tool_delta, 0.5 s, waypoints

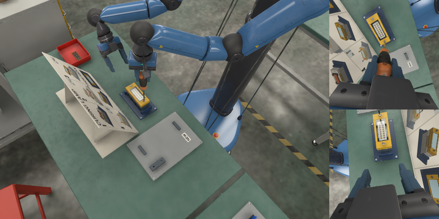R -165 872 705, 37 82 -44, -76 0 -65, 68. L -44 745 548, -1 100 0, 100 1 -1, 31. Base. Camera 1824, 5 88 48, 100 -5 0

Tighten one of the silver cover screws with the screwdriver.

R500500500500500500500 L500500500500499404470 B500500500
